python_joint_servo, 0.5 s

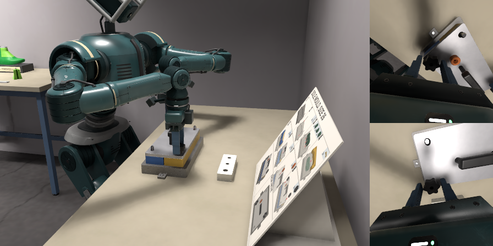R joints 81 51 -80 114 -94 95 -134, 417 -200 90, 0 1 -100, -28 96 1, 46. L joints 84 14 -86 122 -93 95 155, 284 -9 89, 0 0 -100, 74 -68 0, 46. Torso joints 375. Base. Camera 869 -1013 484, -44 84 -33, 89 46 -2
right.servo_j([1.419, 0.886, -1.393, 1.983, -1.634, 1.654, -2.340])
right.gripper.move(0.046)
left.servo_j([1.474, 0.240, -1.500, 2.121, -1.627, 1.656, 2.704])
left.gripper.move(0.046)
torso.move(0.375)
base.move(0.000, 0.000, 0.000)

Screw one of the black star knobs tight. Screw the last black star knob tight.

right.servo_j([1.419, 0.886, -1.393, 1.983, -1.634, 1.654, -2.342])
right.gripper.move(0.022)
left.servo_j([1.474, 0.240, -1.500, 2.122, -1.627, 1.656, 2.707])
left.gripper.move(0.021)
